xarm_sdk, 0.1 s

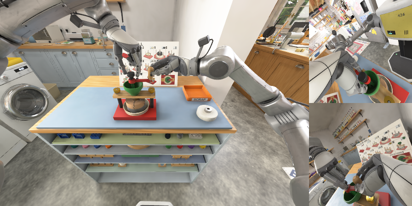R 548 14 221, -14 93 -34, 99 15 0, 17, tips 15 31 134, 26 65 136, 6 63 135, -11 47 60. L 532 102 222, 1 0 -100, 36 93 0, 25, tips 14 -22 134, 16 -80 135, 7 -47 80, -11 -44 71. Camera 141 1 387, 77 1 -63, 2 -100 0
right.set_servo_cartesian([548.3, 14.0, 221.1, 179.3, -70.0, 99.4])
right.set_gripper_position(140)
right.move_thumb(15.4, 30.9, 133.8)
right.move_index(25.6, 65.1, 135.6)
right.move_middle(6.3, 63.4, 135.3)
right.move_ring(-10.7, 46.9, 60.2)
left.set_servo_cartesian([532.3, 102.2, 221.6, 180.0, 0.6, 159.1])
left.set_gripper_position(207)
left.move_thumb(13.8, -21.9, 134.3)
left.move_index(16.1, -79.6, 135.1)
left.move_middle(6.6, -47.0, 79.7)
left.move_ring(-10.6, -43.9, 70.9)

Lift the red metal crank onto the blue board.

right.set_servo_cartesian([548.0, 14.5, 221.1, 179.4, -70.1, 99.4])
right.set_gripper_position(19)
right.move_thumb(18.3, 42.9, 130.8)
right.move_index(24.3, 58.0, 133.5)
right.move_middle(6.2, 59.1, 133.9)
right.move_ring(-10.6, 46.2, 60.5)
left.set_servo_cartesian([532.6, 102.1, 220.7, 179.8, -0.1, 143.1])
left.set_gripper_position(206)
left.move_thumb(14.1, -21.6, 134.3)
left.move_index(15.9, -79.6, 135.1)
left.move_middle(6.6, -47.2, 79.8)
left.move_ring(-10.6, -43.8, 71.0)
